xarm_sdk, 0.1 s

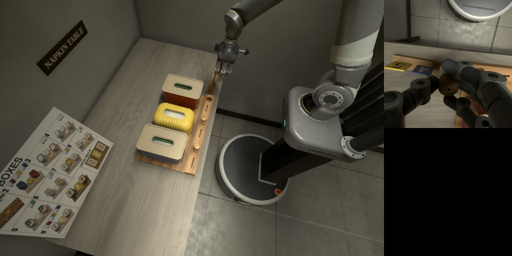R 473 -200 172, 0 0 -100, -7 100 0, 27, tips 0 -26 175, 30 -1 176, 0 24 179, -30 4 176. Base. Camera 490 553 836, 7 -48 -88, -96 -26 7
arm.set_servo_cartesian([472.9, -199.8, 171.9, -179.9, -0.2, -175.9])
arm.set_gripper_position(149)
arm.move_thumb(0.0, -25.6, 175.2)
arm.move_index(30.3, -0.9, 176.4)
arm.move_middle(0.0, 24.4, 178.6)
arm.move_ring(-30.3, 3.8, 176.1)
base.move(0.0, 0.0, 0.0)

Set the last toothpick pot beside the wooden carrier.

arm.set_servo_cartesian([479.2, -152.4, 167.2, -180.1, 0.0, -167.7])
arm.set_gripper_position(66)
arm.move_thumb(0.0, -20.6, 173.4)
arm.move_index(30.3, -0.1, 176.4)
arm.move_middle(0.0, 15.2, 176.0)
arm.move_ring(-30.3, 3.7, 176.2)
